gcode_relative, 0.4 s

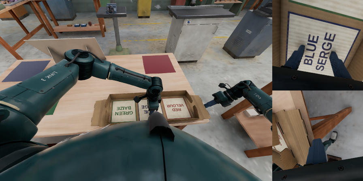R 496 -362 -6, -14 56 -82, 21 -79 -57, 0. L 407 -17 15, 0 0 -100, 97 24 0, 60. Base. Head 10 52. Camera 101 14 564, 61 11 -79, 17 -98 0

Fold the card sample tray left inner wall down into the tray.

T1 G91 G1 X-1.4 Y8.1 Z5.3
